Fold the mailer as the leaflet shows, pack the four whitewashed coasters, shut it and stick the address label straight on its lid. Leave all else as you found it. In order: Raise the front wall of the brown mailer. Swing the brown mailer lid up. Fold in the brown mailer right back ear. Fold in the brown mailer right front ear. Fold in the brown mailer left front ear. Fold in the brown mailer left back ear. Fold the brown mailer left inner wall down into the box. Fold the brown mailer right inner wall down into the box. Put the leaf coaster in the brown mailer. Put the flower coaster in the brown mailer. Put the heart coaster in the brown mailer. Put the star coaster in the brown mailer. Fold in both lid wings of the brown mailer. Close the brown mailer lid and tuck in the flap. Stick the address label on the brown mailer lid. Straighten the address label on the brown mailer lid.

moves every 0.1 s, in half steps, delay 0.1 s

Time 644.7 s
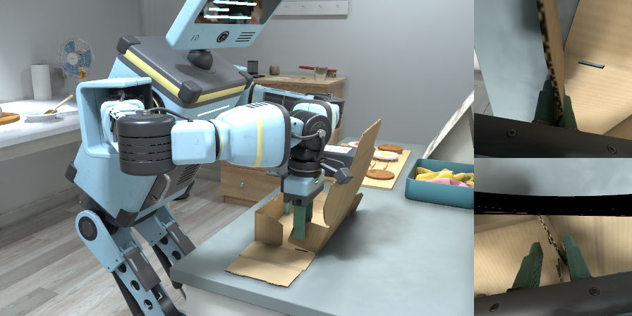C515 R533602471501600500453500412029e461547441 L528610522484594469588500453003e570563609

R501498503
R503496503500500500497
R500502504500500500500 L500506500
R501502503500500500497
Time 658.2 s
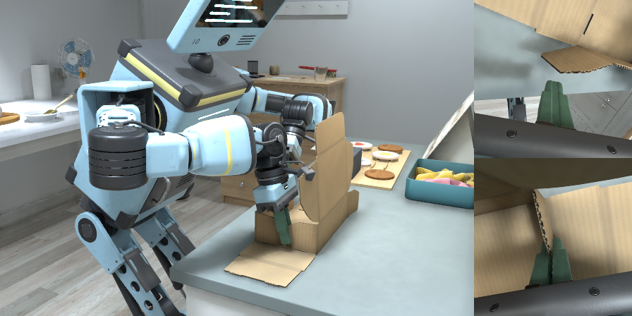C515 R526608475524596488452500412002e450552437 L528604549474583451467444424000e571569647

L503510499494512493500
hold
hold
L500500500500500500500
Re501494503 L503500499e497492503
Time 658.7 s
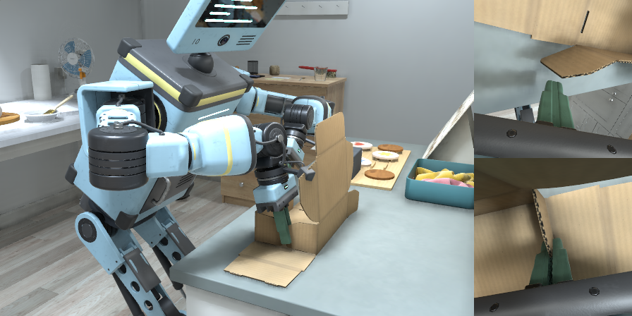C515 R526608475524596488452500412002e450552437 L528605549474582450461443428000e570570648

L510502491499500502500
L519504484
L524504482501502503500
L529498481
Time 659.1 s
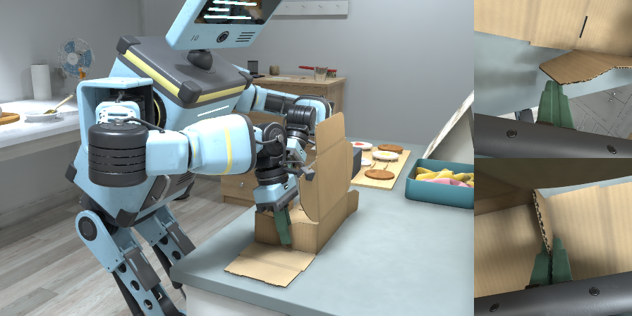C515 R526608475524596488452500412002e450551437 L531605547473582450461443428000e570569647

L529500486500500500500
L530500488
L528502489
L525502490
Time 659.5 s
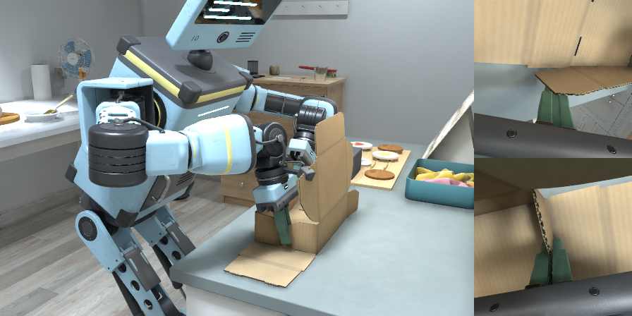C515 R526608475524596488452500412002e450551437 L538605544472582450461443428000e570569646

L523500492
L521498489
L522498483
L519500478
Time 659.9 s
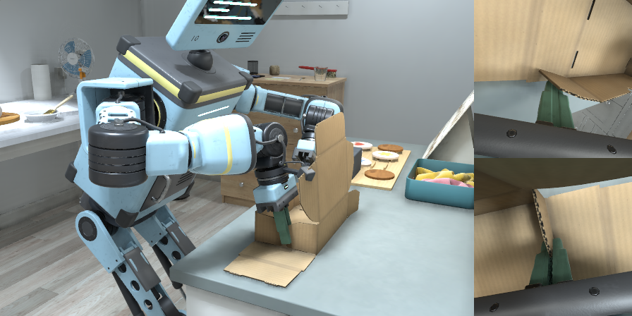C515 R526608475524596488452500412002e450551437 L542605542472582450461443428000e570569644

L517500472
L514500469
L509500467
L505500465
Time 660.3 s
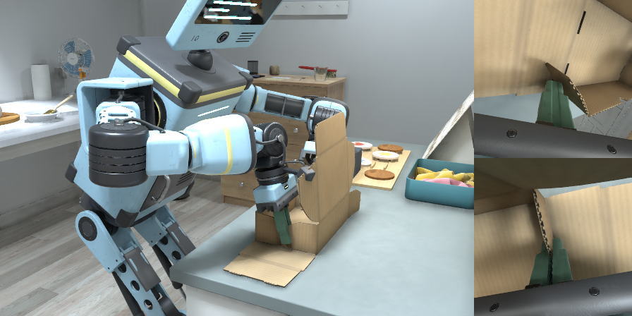C515 R526608475524596488452501412002e450551437 L545605536472582450461443428000e571569638

L500500468e503494469
L495500470
L493500474
L492502476
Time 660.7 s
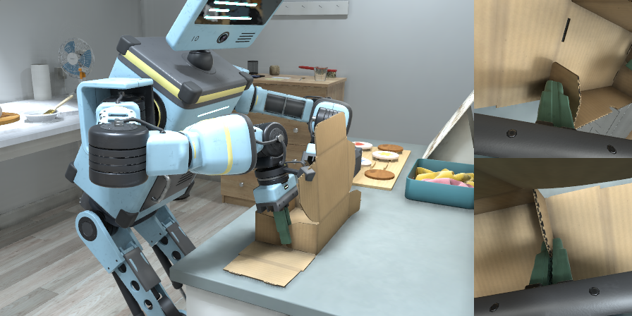C515 R526608475524596488452501412002e450551437 L545605529472582450461443428000e572569632

L490502477
L485500479
L482500480
L481500484
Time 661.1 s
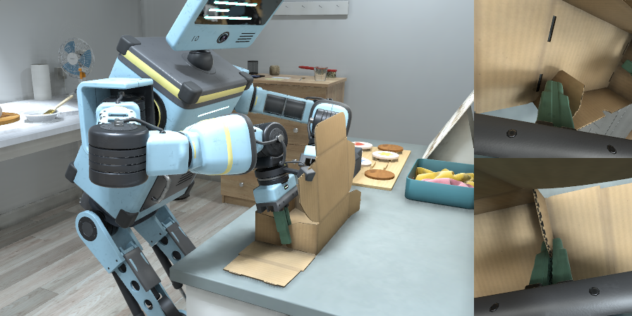C515 R526608475524596488452501412002e450551437 L542605525472582450461443428000e571569627

L481502488
L480502490
L480504492
L479502494
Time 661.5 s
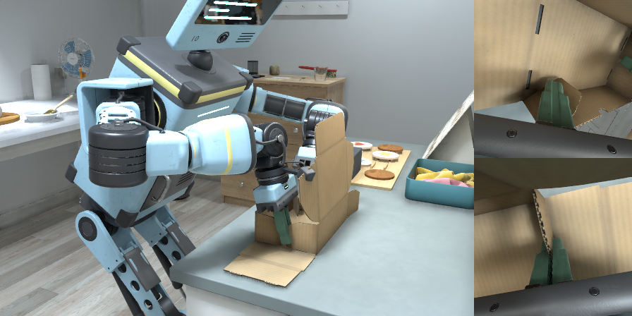C515 R526608475524596488452500412002e450551437 L538605522473582450461443428000e571569624

L480502496
L484502498
hold
hold
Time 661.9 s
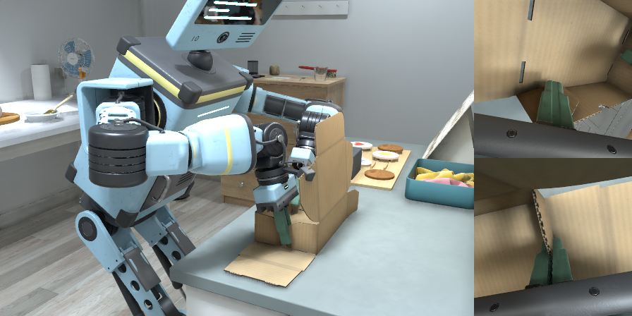C515 R526608475524596488452500412002e450551437 L534606522473582450461443428000e571570623

hold
L500500500
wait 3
L514500501
L528498505501500498500
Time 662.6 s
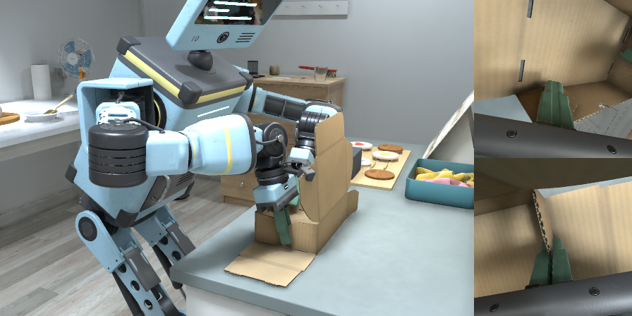C515 R526608475524596488452500412002e450551437 L535606522473582450461443428000e571570623

L536498512
L537498516
L531500521
L525500525
